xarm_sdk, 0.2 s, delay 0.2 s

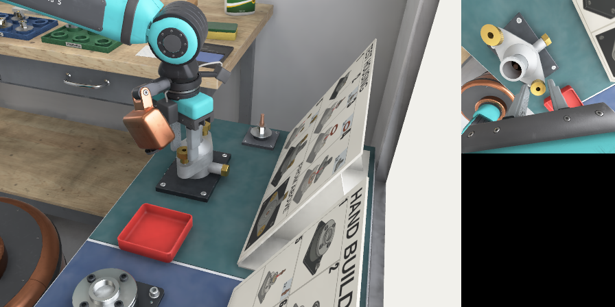R 641 237 100, 0 0 -100, 97 -22 0, 36. Camera 1038 -321 569, -39 72 -57, 87 49 3
arm.set_servo_cartesian([641.3, 237.4, 100.3, 179.9, -0.2, 77.1])
arm.set_gripper_position(282)

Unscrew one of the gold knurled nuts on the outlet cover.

arm.set_servo_cartesian([641.9, 237.3, 100.0, 179.9, -0.1, 37.3])
